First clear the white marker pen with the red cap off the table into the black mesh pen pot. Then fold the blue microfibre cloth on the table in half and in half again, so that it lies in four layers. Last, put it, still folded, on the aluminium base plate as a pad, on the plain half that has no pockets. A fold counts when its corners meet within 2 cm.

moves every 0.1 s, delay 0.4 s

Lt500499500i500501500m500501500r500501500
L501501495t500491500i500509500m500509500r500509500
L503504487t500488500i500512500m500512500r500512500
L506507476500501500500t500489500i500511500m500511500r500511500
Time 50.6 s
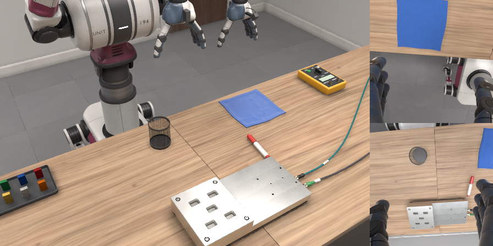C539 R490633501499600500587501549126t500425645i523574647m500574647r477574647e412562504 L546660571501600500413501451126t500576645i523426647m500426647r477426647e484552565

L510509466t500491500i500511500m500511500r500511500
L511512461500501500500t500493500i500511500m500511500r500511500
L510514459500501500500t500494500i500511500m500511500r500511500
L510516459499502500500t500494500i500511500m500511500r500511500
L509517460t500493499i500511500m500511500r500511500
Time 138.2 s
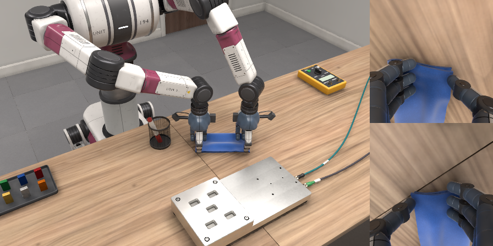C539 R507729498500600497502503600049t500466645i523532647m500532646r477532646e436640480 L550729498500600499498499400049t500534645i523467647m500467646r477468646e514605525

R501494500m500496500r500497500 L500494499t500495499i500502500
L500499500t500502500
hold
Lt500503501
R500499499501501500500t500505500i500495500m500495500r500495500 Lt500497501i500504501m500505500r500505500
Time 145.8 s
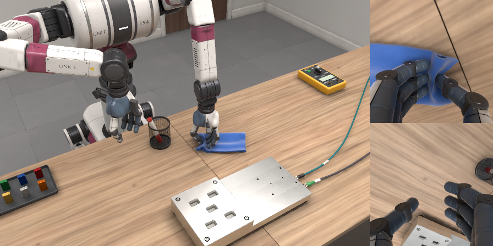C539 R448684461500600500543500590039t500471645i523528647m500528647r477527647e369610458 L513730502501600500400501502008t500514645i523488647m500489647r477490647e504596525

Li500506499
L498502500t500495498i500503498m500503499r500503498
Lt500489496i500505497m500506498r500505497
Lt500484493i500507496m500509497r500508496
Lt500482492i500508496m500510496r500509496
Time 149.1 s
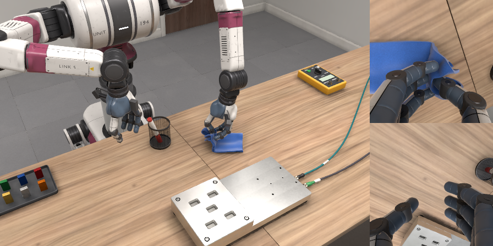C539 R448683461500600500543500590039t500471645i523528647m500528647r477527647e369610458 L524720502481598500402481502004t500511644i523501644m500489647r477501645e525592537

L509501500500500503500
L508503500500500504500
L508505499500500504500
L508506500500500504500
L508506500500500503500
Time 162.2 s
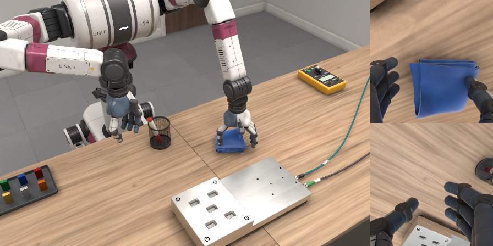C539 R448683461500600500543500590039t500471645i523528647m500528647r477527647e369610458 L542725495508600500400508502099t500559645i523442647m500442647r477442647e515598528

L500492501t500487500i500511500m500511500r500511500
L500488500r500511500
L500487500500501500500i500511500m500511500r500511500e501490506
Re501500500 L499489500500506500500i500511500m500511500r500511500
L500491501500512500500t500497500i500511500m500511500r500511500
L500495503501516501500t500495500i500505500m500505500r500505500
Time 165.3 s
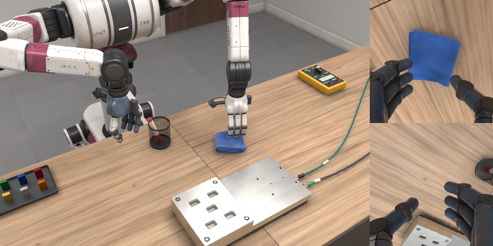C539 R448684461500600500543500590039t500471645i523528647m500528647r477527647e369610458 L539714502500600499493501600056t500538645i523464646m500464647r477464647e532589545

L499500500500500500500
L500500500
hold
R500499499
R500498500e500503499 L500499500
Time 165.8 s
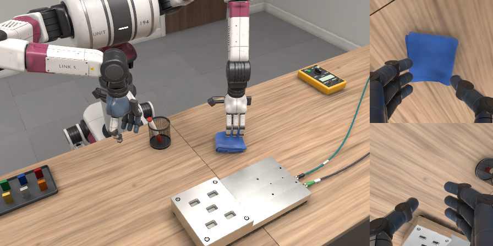C539 R448683461500600500543500590039t500471645i523528647m500528647r477527647e369610458 L539714502500600499502501600056t500538645i523464646m500464647r477464647e533589546

Re499506497 L500498500e500499501
Re499508495 Le501499502
R500499499e499509494 Le501500502
Re499511493 L500498500e501499503
Re499513492 Le501500504
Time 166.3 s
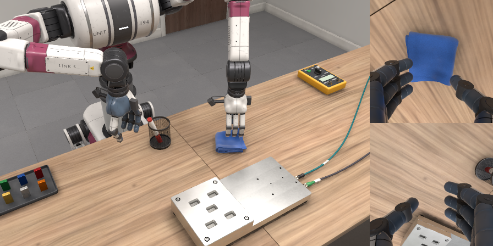C539 R448683461500600500543500590039t500471645i523528647m500528647r477527647e369610458 L539714502500600499502501600056t500538645i523464646m500464647r477464647e534589546

Re500514491 Le502501504
Re501515490 Le502502504
Re501515490 Le502503504
R499500501e502515490 L500500500e502503504
Re502513491 Le502504504
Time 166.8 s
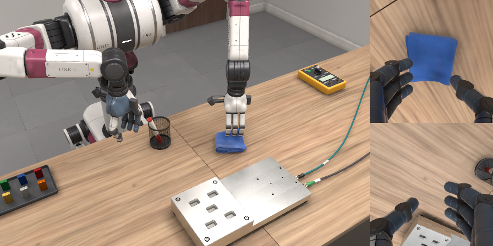C539 R448683461500600499543500590039t500471645i523528647m500528647r477527647e369616454 L538713502500600499502501600056t500538645i523464646m500464647r477464647e534589547

R500501500e503511492 L500501500e502504503
R501501499 L500501500
R500502500e502506496 L500501500e501503500
R500501501
hold
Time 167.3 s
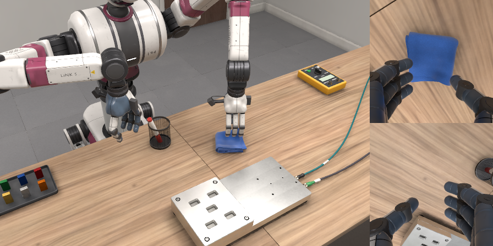C539 R448683461500600499543500590039t500471645i523528647m500528647r477527647e369624449 L538714502500600499502501600056t500538645i523464646m500464647r477464647e535591549

hold
hold
hold
hold
L501503500
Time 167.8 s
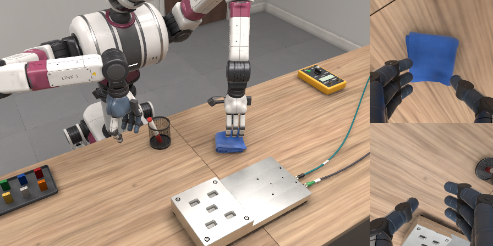C539 R448683461500600499543500590039t500471645i523528647m500528647r477527647e369626447 L539714502500600499502501600056t500538645i523464646m500464647r477464647e535592550

L501504500
L501507499
L501510499
L502511499
L502511499
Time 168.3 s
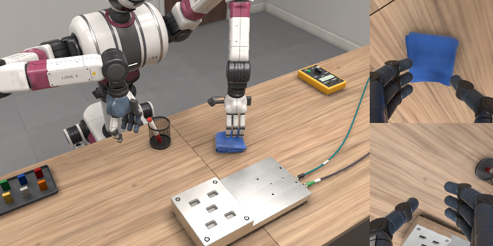C539 R448683461500600499543501590039t500471645i523528647m500528647r477527647e369626447 L539714502500600499502501600056t500538645i523464646m500464647r477464647e535592550

L501512499
L500513499
L500513499
L500512500
L500511500
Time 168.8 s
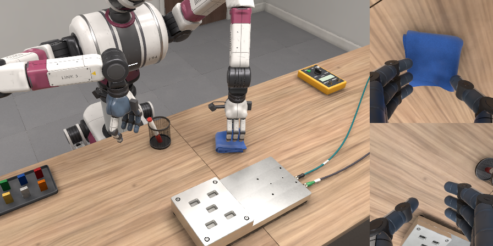C539 R448683461500600499543501590039t500471645i523528647m500528647r477527647e369626447 L539720501500600499502501600056t500538645i523464646m500464647r477464647e536595546

L500509500
L500507500
L500505501
hold
hold
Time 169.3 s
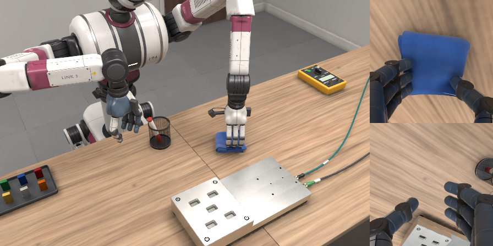C539 R448683461500600500543500590039t500471645i523528647m500528647r477527647e369626447 L539726501500600499502501600056t500538645i523464646m500464647r477464647e537598542

L500501500
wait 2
L500501500
L500502500
Li500500501
L500502500
L500502500
L500503500m500499500
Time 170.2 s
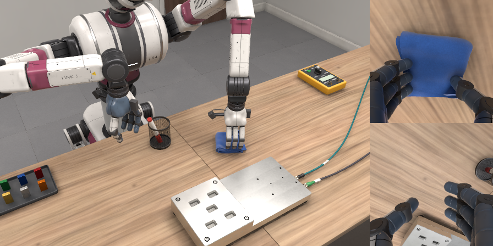C539 R448684461500600500543500590039t500471645i523528647m500528647r477527647e369626447 L539727501500600499502501600057t500538645i523464646m500464647r477464647e537600540

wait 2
Lt500501501r500499500
Li500499500
hold
Li500499499
Lt500498500i500503499m500502500r500502500
Lt500495500i500505500m500505500r500505500
hold
Lt500495499i500505500m500505500r500505500
L500503501t500494499i500505500m500505500r500505500
Li500505500m500505500r500505500
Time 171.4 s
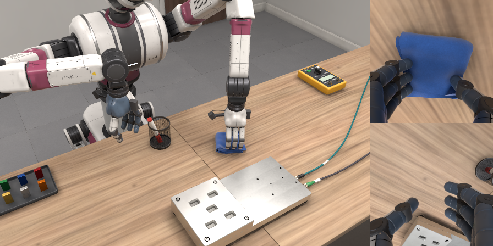C539 R448684461500600500543500590039t500471645i523528647m500528647r477527647e369626447 L539728501500600499502501600056t500538645i523464646m500464646r477464646e537600540

Lt500495500i500505500m500505500r500505500
L500502500t500495500i500505500m500505500r500505500
L500503500i500505500m500505500r500505500
Lt500495500i500505500m500505500r500505500
Lt500495500i500505500m500505500r500505500
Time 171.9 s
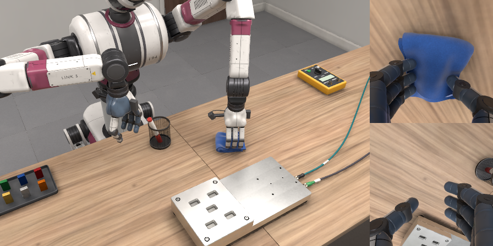C539 R448683461500600500543500590039t500471645i523528647m500528647r477527647e369626447 L539728501500600499502501600044t500532645i523470647m500470647r477470647e537600540

Li500505500m500505500r500505500
Lt500495500i500505500m500505500r500505500
Lt500495500i500505500m500505500r500505500
Lt500495500i500505500m500505500r500505500
Lt500495500i500505500m500505500r500505500
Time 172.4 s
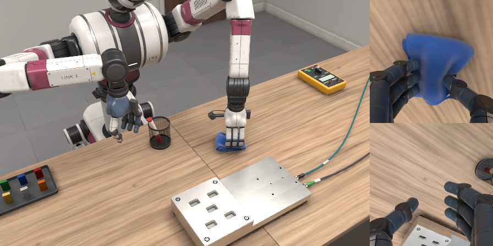C539 R448684461500600500543500590039t500471645i523528647m500528647r477527647e369626447 L539728501500600499502501600034t500527645i523476646m500476646r477476647e537600540

Lt500495500i500505500m500505500r500505500
Lt500494500i500505500m500505500r500505500
Li500505500m500505500r500505500
Lt500499500i500505500m500506500r500506500
Li500505500m500506500r500506500
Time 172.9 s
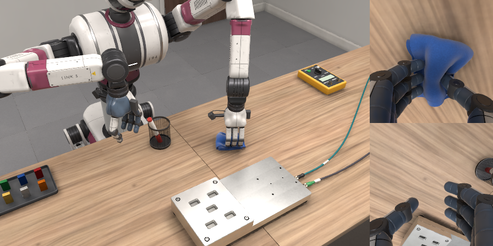C539 R448684461500600500543500590039t500471645i523528647m500528647r477527647e369626447 L539728501500600499502501600024t500523645i523481647m500481647r477481647e537600540

Lt500499499i500506499m500507499r500506499
L500504501t500495498i500502499m500503499r500502499
Lt500488496i500504498m500505498r500505498
L500503501t500482494i500506498m500508497r500507497
Lt500481493i500508497m500509496r500509496
Lr500508497
hold
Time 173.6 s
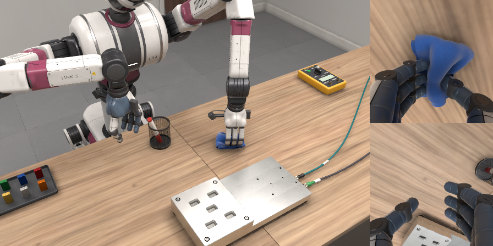C539 R448684461500600500543500590039t500471645i523528647m500528647r477527647e369626447 L539728501500600499502501600019t500523646i523487647m500486647r477487647e537600540

hold
L500500500
L500496500
L500493499
L501490498
L501488497
L501487497500499500500m500510497
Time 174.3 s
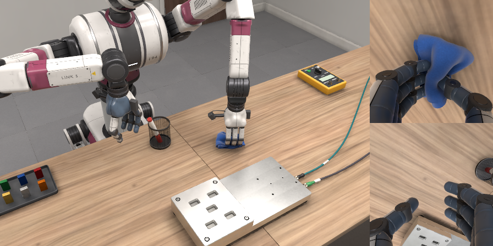C539 R448684461500600500543500590039t500471645i523528647m500528647r477527647e369626447 L539728501500600499502501600014t500517644i523489645m500486646r477490646e537600540

L501487496500498500500
L501486496500498500500
L501486495500498500500
L501487494500497500500
L502489494
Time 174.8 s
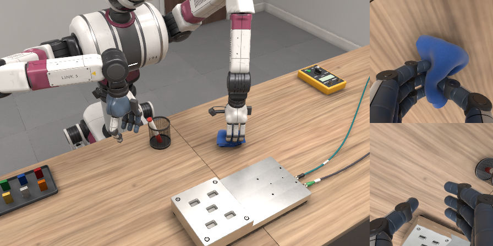C539 R448683461500600500543500590039t500471645i523528647m500528647r477527647e369626447 L540723500500600499501501600013t500517644i523490645m500486647r477490646e536597543

L502490495500498500500
L501493496
L501496497500499500500
hold
L500500499
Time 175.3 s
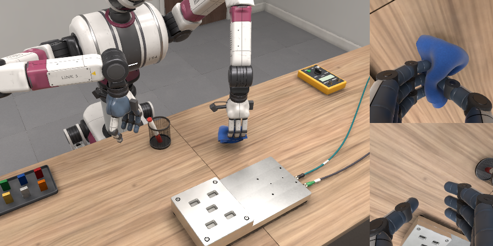C539 R448683461500600500543500590039t500471645i523528647m500528647r477527647e369626447 L540716497500600499497501600013t500517644i523490645m500486647r477490646e535594546

hold
hold
L500500500
L501499498500499500500
L502496493500498500500
L504493488500496500500
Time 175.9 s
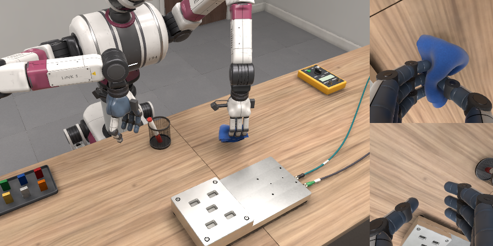C539 R448683461500600500543500590039t500471645i523528647m500528647r477527647e369626447 L541713496500600498496502600013t500517644i523490645m500486647r477490646e535593547

L505490484501495500500
L506489480500495500500
L507489476500494500500
L508489475500494500500
L508491476500494500500
L508493476500494500500
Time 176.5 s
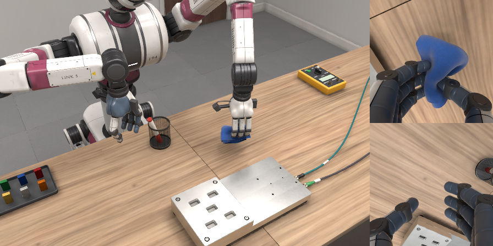C539 R448683461500600500543500590039t500471645i523528647m500528647r477527647e369626447 L542710492500600499491501600013t500517644i523490645m500486647r477490646e535594546

L507495476500493500500
L507498474499493500500
L508500473499493500500
L508501473500493500500
L508502473500493500500
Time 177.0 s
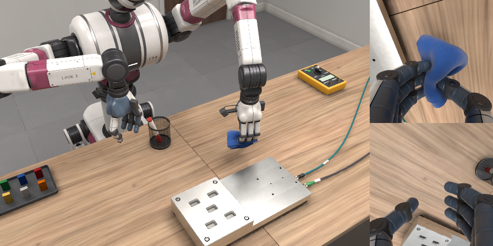C539 R448683461500600499543501590039t500471645i523528647m500528647r477527647e369626447 L546705479500600499481501598013t500516644i523491645m500486647r477490646e534597540

L509502472499493500500
L510502472499493499500
L510503473500493499500
L508504474500493500500
L508504475499493500500
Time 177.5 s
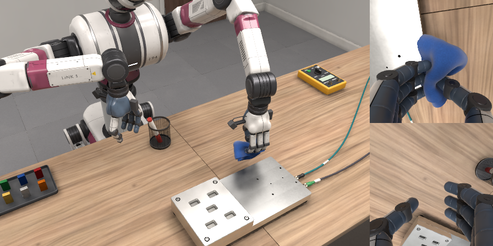C539 R448684461500600499543501590039t500471645i523528647m500528647r477527647e369626447 L550705465500600499469501595013t500516644i523491645m500486647r477490646e533606531

L507505476499494500500
L507507479500495499500
L506512483500496499500
L505513488499497500500
L503511492499498500500
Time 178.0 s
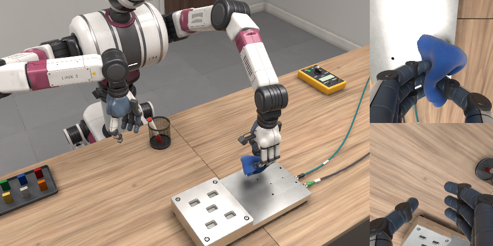C539 R448684461500600499543501590039t500471645i523528647m500528647r477527647e369626447 L554707451500600499457501590013t500516644i523491645m500486647r477490646e531618521

L502507494
hold
hold
L501500501500499500500
hold
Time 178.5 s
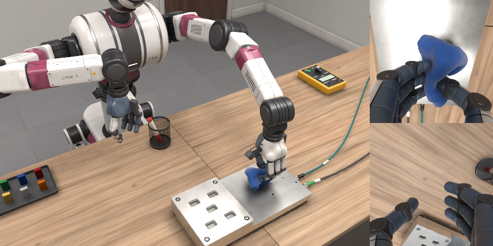C539 R448683461500600499543501590039t500471645i523528647m500528647r477527647e369626447 L557712443500600499451501587013t500516644i523491645m500486647r477490646e530632515

L500500500
hold
hold
hold
hold
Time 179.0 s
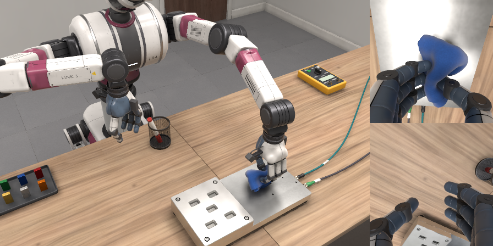C539 R448684461500600500543500590039t500471645i523528647m500528647r477527647e369626447 L557713442501600499451501587013t500516644i523491645m500486647r477490646e529633514

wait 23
L501501498499500499500
L502502497498500499500
L502502496497500498500
L502502496496499498500
L501502497495499497500
L501503499496500497500
L500503501
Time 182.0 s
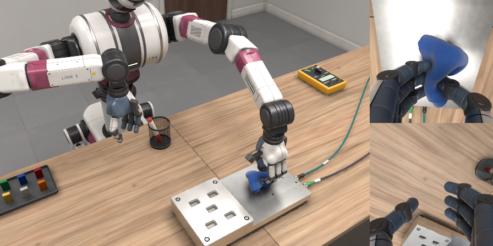C539 R448684461500600500543500590039t500471645i523528647m500528647r477527647e369626447 L558713441502600497451504587013t500516644i523491645m500486647r477490646e529633514

L499504502
L498504504500499501500
L497503505501500501500
L496503505502500501500
L496503505502500501500
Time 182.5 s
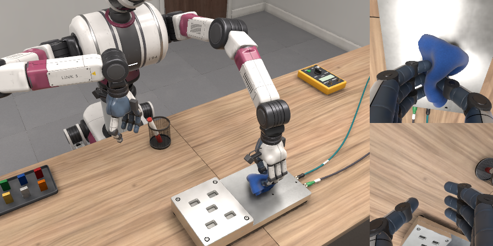C539 R448684461500600500543500590039t500471645i523528647m500528647r477527647e369626447 L558715440505599491451510587012t500516644i523491645m500486647r477490646e530629515

L497503505502500501500
L498502505502500501500
L497502505502499502500
L497503505503499502500
L497502505
